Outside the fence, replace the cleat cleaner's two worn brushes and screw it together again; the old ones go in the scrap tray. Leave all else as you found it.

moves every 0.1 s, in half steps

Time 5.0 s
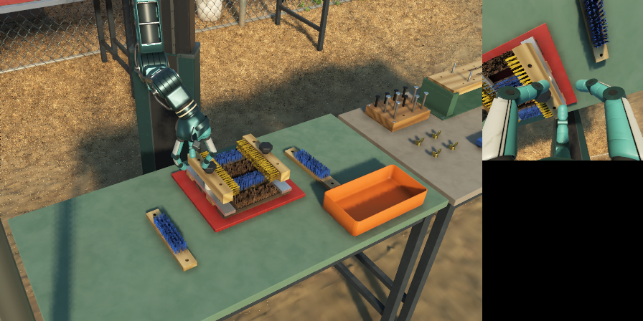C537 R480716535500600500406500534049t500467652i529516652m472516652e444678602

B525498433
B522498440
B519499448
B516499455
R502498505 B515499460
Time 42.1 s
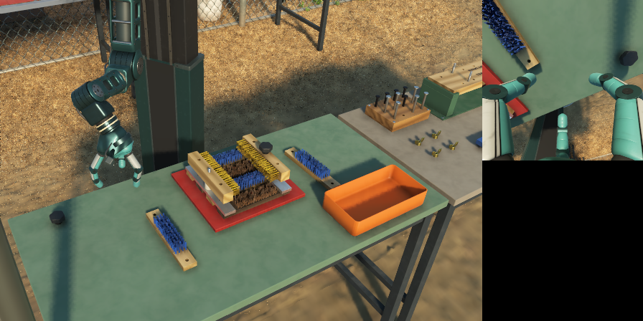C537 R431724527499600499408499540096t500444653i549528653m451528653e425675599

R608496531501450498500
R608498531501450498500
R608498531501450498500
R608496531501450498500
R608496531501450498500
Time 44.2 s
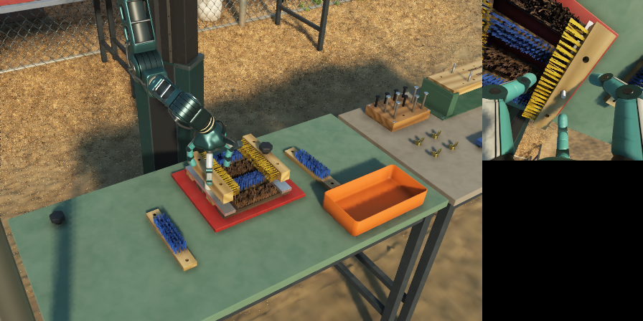C537 R491731545500600501415500447096t500443653i549528653m451528653e441672592

R500526500t500508500i493496500m507496500
R500520500t500512500i490494500m510494500
R500512500t500502500i499499500m501499500
Rt500502499i497498499m503498499
Rt500507499i492495499m508495499
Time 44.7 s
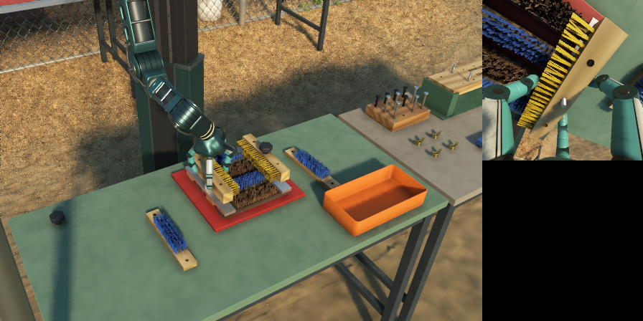C537 R491735545500600500415500447085t500449653i544525652m456525653e441672591

Rt500511499i487492498m513493498
Rt500511499
Rt500516498i488493498m512493498
Rt500517498
Rt500516498i490493498m510493498
R502498501i491493498m509493498
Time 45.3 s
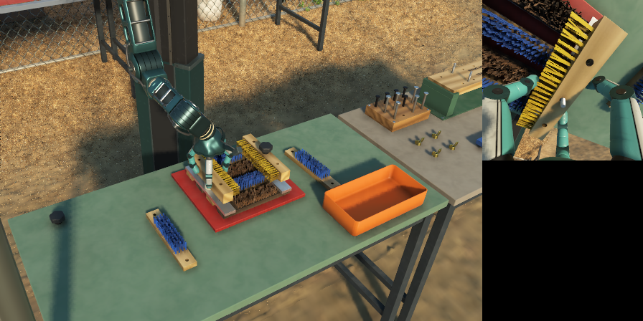C537 R490735545500600500415500447076t500449652i538522652m462522652e441672592

R501494498i491493498m509493498
R501484498i491493498m509493498
R501462498i491492498m508492498
R500446500i492492498m508492498
R500438500i492492498m508492498
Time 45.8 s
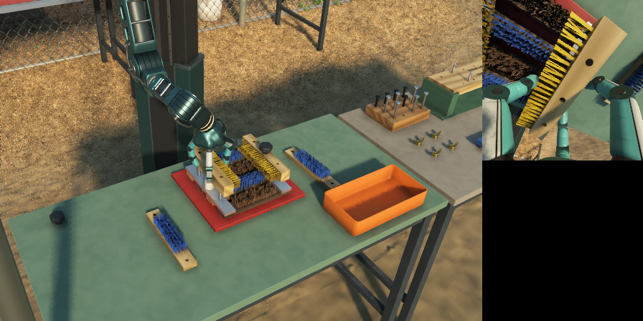C537 R490727545500600500415500447075t500449652i537522652m463522652e441672592

R500440500i489494498m511494498
R500462500
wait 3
R500498500
hold
hold
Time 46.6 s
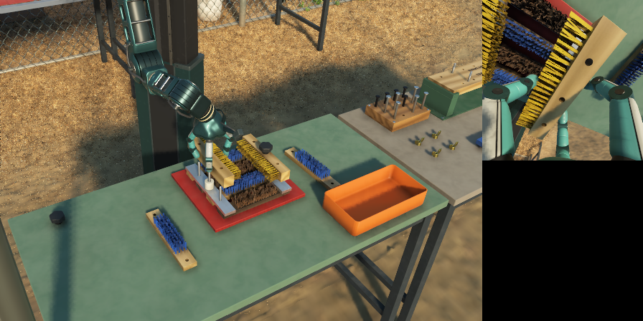C537 R490720545500600500415500447074t500448653i536521652m464521652e441672591

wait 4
R498500499
hold
hold
hold
R474496494501514498500
R447494488501532498500
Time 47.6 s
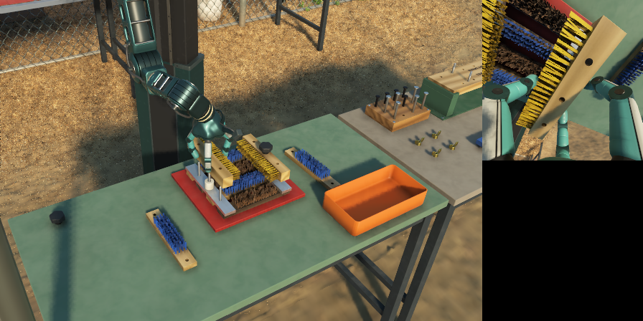C537 R488720544500600500413501450074t500448653i536521652m464521652e440672592

R423498483500544500500
R410502482500550500500
R407504481500554500500
R407504479500554500500
R409504480500554500500
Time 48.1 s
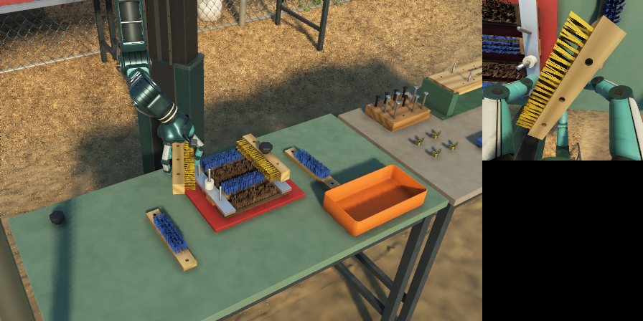C537 R466721539502600500400502494074t500448653i536521652m464521652e431675600

R409504480500554500500i491493498m509494498
R407504479500552500500i491493498m509493498
R407504479499552502500i491493498m509493498
R407504479499554502500i491493498m509493498
R409508480499554502500i491493498m509493498
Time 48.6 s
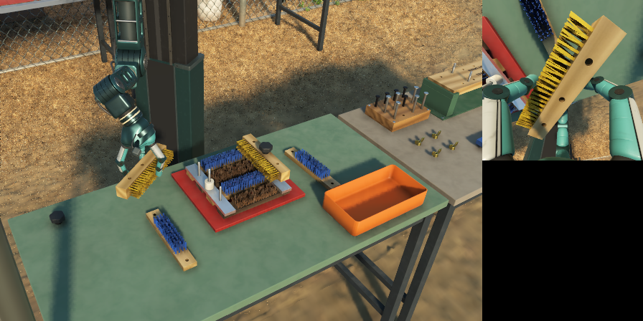C537 R441722533502600500409502542074t500448653i536521652m464521652e427676606

R415526480498550499500i491493498m509493498
R426550482498542499500i491493498m509493498
R453576488499526502500i491493498m508493498
R481594495499510502500i491493498m508493498
R498594499499502502500i491493498m508493498
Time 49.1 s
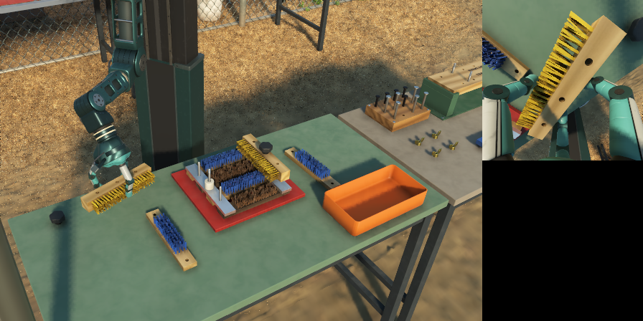C537 R425735530503600499427503568074t500448653i536521652m464521652e426676606

R502582501i492493498m508493498
R502558501i492493498m508493498
R502536501t500513498i494495498m506495498
R503514499t500504500i498498500m502498500
R503502497t500499500i501500500m499500500
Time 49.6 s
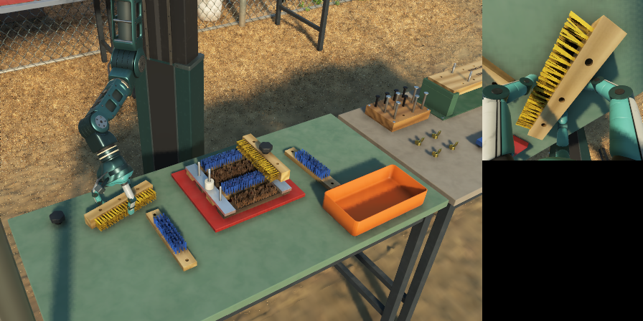C537 R425751530502600498427503568074t500447652i536521652m464521652e425676604

Rt500499500i501501500m499501500
Rt500499500i502501500m498501500
Rt500499500i502501500m497501500
Rt500495500i507504500m493504500
Rt500492500i513507500m487507500
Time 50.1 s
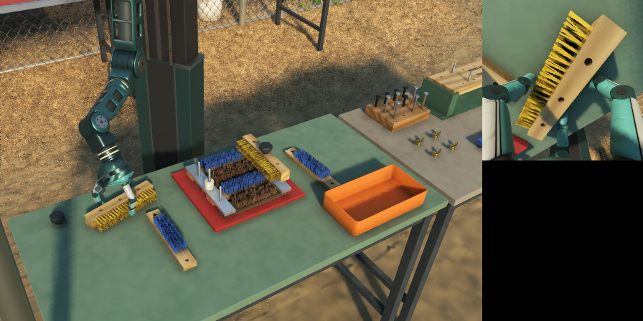C537 R425752529502600498427503568082t500444653i539523652m460523652e425676604

Rt500495500m490506500
R500496500t500499500i506503500m494503500
R500472500t500503500
R500440500t500505500
R500412500
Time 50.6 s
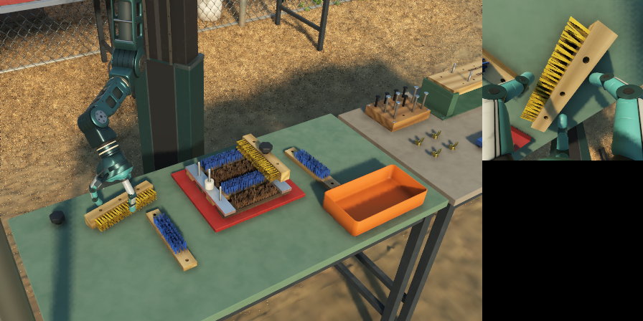C537 R425745529502600498427503568098t500441653i549529652m451528652e426676606

R504398501500498500500
R519400505502488501500
R539412509502476501500i498499500m502499500
R566444513502462501500t500506500i493496500m507496500
R585476518502452501500t500511500i489494500m511494500
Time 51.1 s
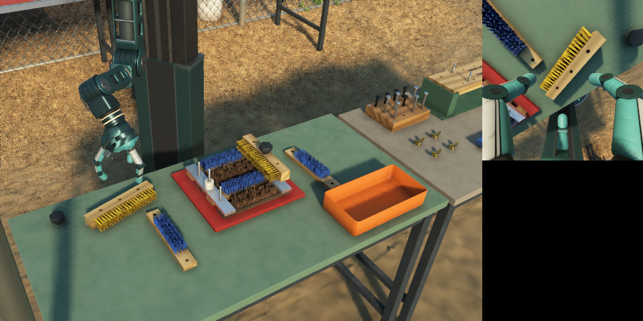C537 R433722531502600499417502555093t500445653i547527652m453527652e427676606

R595494522502446501500i489494500m511494500
R595498522500444500500t500512500i490494500m510494500
R595500522500444500500t500512500i490494500m510494500
R595500522501446498500t500512500i490494500m510494500
R595500522501446498500t500512500i490494500m510494500
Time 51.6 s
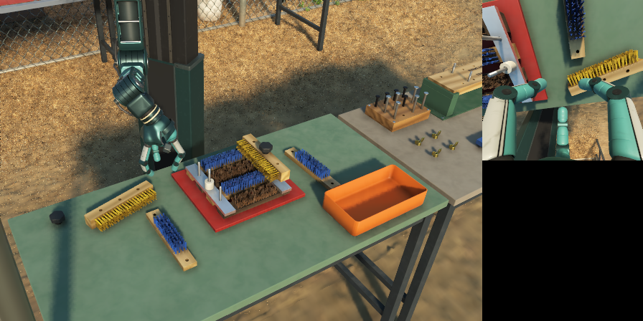C537 R459721537501600500400501508057t500464653i532518652m468518652e430676603

R595500522500446500500t500504499i497498499m504498499
R596500522502444501500t500502500i499500500m501500500
R595504522502444501500t500501500i499500500m501500500
R589522519501450498500t500506499i494497499m506497499
R577544517501456498500t500502500i499500500m501500500
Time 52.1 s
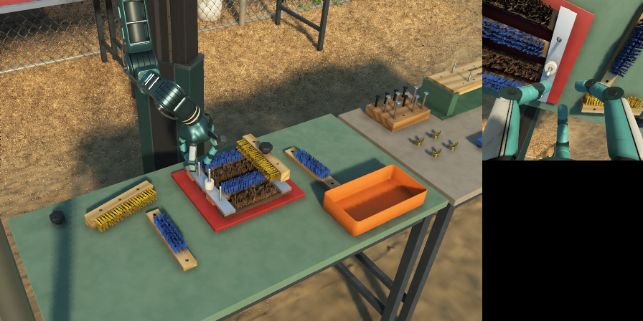C537 R484723543500600500409500459043t500471652i526515652m474515652e438673594

R549560512501470498500t500501500i499500500m501500500
R519564505t500505499i495497499m505497499
R504544501t500501500i499500500m501500500
Rt500504499i495497499m505497499
R498500499498500499500t500497501i502501501m498501501
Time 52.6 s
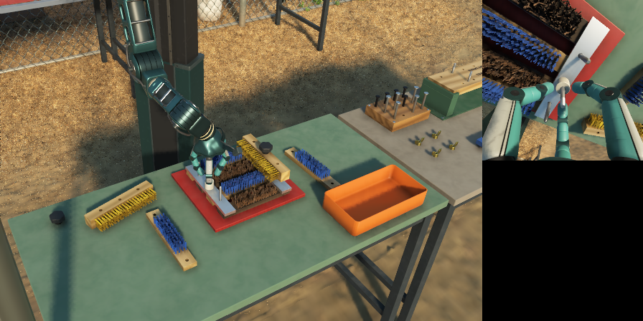C537 R490735545500600500415500447035t500474652i523513651m477513652e441672591

hold
R500500500
hold
hold
R500516500
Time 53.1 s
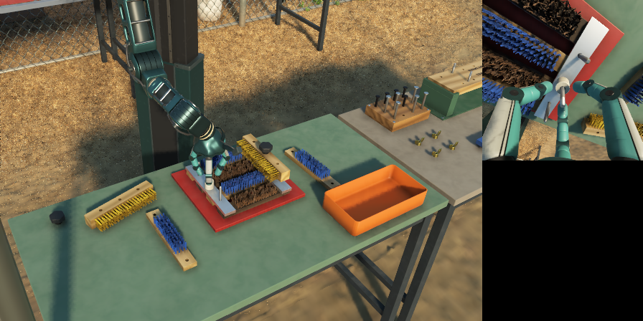C537 R490736545500600500415500447039t500472653i524514652m476514652e441672592

R500532500t500503500i498499500m502499500
R503536499t500509500i493496500m507496500
R503530499t500502500i498499500m502499500
R500518500t500505498i494496498m506496498
Rt500504500i497498500m503498500
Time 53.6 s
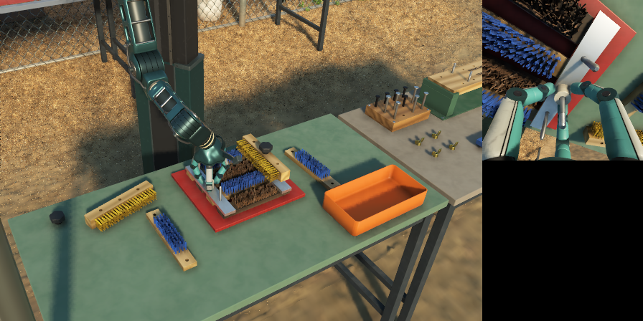C537 R490743544500600500415500447030t500477652i520512652m480512652e442672591

Rm504498500
Rt500499500i501501500m499500500
R499496502502500501500t500501498i496498498m504498498
R500474500t500505497i492495496m508495496
R501450498t500506497
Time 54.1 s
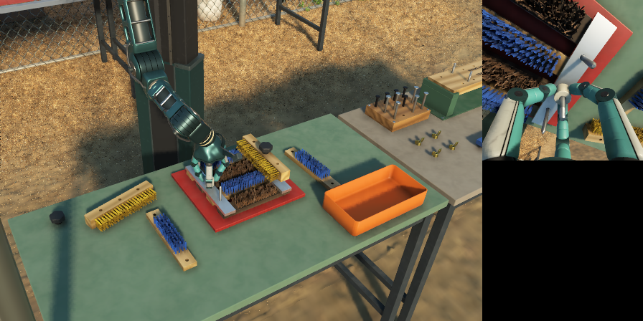C537 R490739544500600500415500447024t500479652i518510651m483510652e442672591

R500434500
R499430502t500506497i492496496m508496496
R500432500i491495496m509495496
R501442498t500506498
R501464498
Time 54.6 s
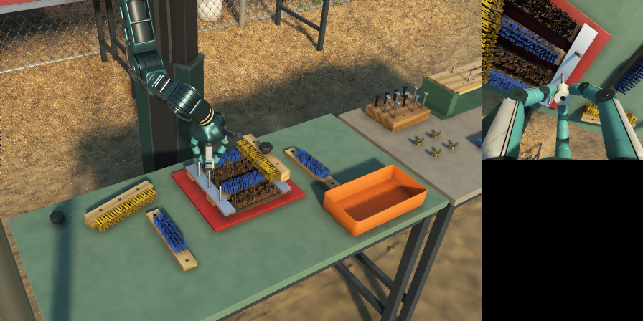C537 R490722545500600500415500447023t500480651i517510651m483510651e441672591

hold
hold
hold
hold
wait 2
R478504481500516500500
